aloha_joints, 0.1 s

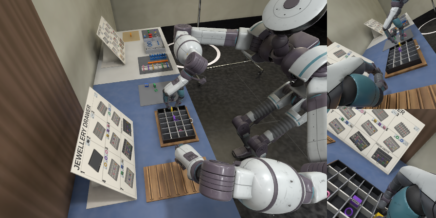R joints 129 33 -86 115 55 -90 83, 737 1 71, 4 -1 -100, 100 -5 4, 6, tips 21 39 153, 24 78 155, 9 53 91. L joints 99 52 -36 76 107 -89 -55, 815 373 92, 5 -20 -98, -25 95 -20, 0, tips 45 -96 117, 40 -136 150, 7 -50 80. Torso joints 280. Base. Camera 966 719 742, -17 -71 -68, -96 28 -5
[1.722, 0.905, -0.631, 1.330, 1.868, -1.556, -0.961, 0.00, 0.045, -0.096, 0.117, 0.040, -0.136, 0.150, 0.007, -0.050, 0.080, 2.248, 0.581, -1.499, 2.014, 0.968, -1.576, 1.454, 0.05, 0.021, 0.039, 0.153, 0.024, 0.078, 0.155, 0.009, 0.053, 0.091, 0.280, 0.000, 0.000, 0.000]

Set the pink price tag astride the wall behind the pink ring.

[1.724, 0.905, -0.632, 1.330, 1.867, -1.557, -0.960, 0.00, 0.045, -0.096, 0.117, 0.040, -0.136, 0.150, 0.007, -0.050, 0.081, 2.236, 0.719, -1.479, 2.076, 1.018, -1.432, 1.239, 0.06, 0.021, 0.038, 0.153, 0.023, 0.078, 0.155, 0.008, 0.054, 0.092, 0.280, 0.000, 0.000, 0.000]
